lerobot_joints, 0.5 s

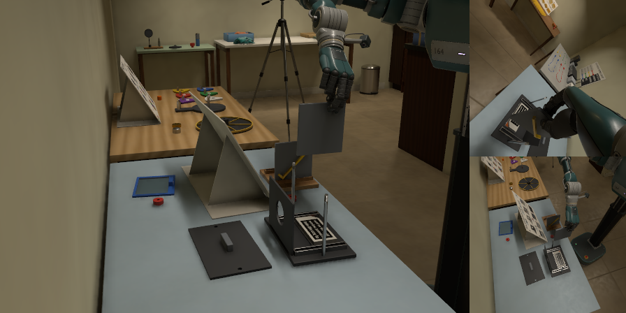R joints 109 34 -114 110 89 -33 -5, 516 42 307, 25 -3 -97, 19 98 2, 3, tips 15 37 124, 23 55 125, 6 55 125, -10 43 56, -22 42 51. Torso joints 781. Base. Camera 1197 948 575, -39 -86 -33, -91 42 -2
{"j1.pos": 109.1, "j2.pos": 33.8, "j3.pos": -113.9, "j4.pos": 109.7, "j5.pos": 88.8, "j6.pos": -33.2, "j7.pos": -4.9, "grip.pos": 3, "thumb_x.pos": 15.0, "thumb_y.pos": 37.1, "thumb_z.pos": 124.2, "index_x.pos": 23.2, "index_y.pos": 54.8, "index_z.pos": 125.4, "middle_x.pos": 6.4, "middle_y.pos": 55.4, "middle_z.pos": 125.0, "ring_x.pos": -10.0, "ring_y.pos": 43.4, "ring_z.pos": 55.6, "little_x.pos": -21.9, "little_y.pos": 41.9, "little_z.pos": 50.8, "t1.pos": 781.1, "forward.pos": 0.0, "left.pos": 0.0, "turn_left.pos": 0.0}

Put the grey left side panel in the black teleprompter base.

{"j1.pos": 105.0, "j2.pos": 14.0, "j3.pos": -111.8, "j4.pos": 94.1, "j5.pos": 83.1, "j6.pos": -32.3, "j7.pos": 4.4, "grip.pos": 0, "thumb_x.pos": 17.2, "thumb_y.pos": 53.2, "thumb_z.pos": 118.6, "index_x.pos": 21.9, "index_y.pos": 46.1, "index_z.pos": 122.4, "middle_x.pos": 5.6, "middle_y.pos": 48.5, "middle_z.pos": 121.8, "ring_x.pos": -10.1, "ring_y.pos": 43.7, "ring_z.pos": 55.4, "little_x.pos": -21.5, "little_y.pos": 41.9, "little_z.pos": 50.8, "t1.pos": 781.4, "forward.pos": 0.0, "left.pos": 0.0, "turn_left.pos": 0.0}
